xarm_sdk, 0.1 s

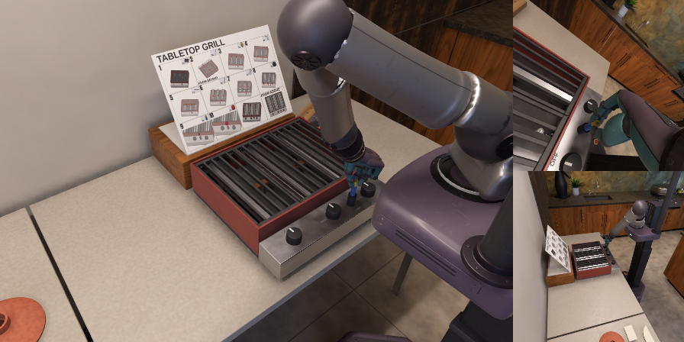R 328 -50 157, 2 0 -100, -9 -100 0, 5, tips 15 34 124, 24 53 125, 7 55 125, -10 43 56, -22 42 51. Base. Camera -126 641 833, 61 -48 -64, -62 -79 1
arm.set_servo_cartesian([327.5, -50.3, 157.3, 179.9, -1.1, -5.2])
arm.set_gripper_position(48)
arm.move_thumb(14.8, 33.6, 123.8)
arm.move_index(23.6, 53.1, 125.2)
arm.move_middle(6.9, 54.9, 125.3)
arm.move_ring(-9.8, 43.2, 56.0)
arm.move_little(-22.1, 41.7, 51.2)
base.move(0.0, 0.0, 0.0)

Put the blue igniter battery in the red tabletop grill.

arm.set_servo_cartesian([327.9, -50.2, 153.3, 179.9, -1.1, -5.2])
arm.set_gripper_position(0)
arm.move_thumb(15.3, 43.5, 120.8)
arm.move_index(22.9, 49.8, 124.2)
arm.move_middle(5.7, 46.6, 120.9)
arm.move_ring(-9.9, 42.6, 55.6)
arm.move_little(-21.5, 40.9, 52.0)
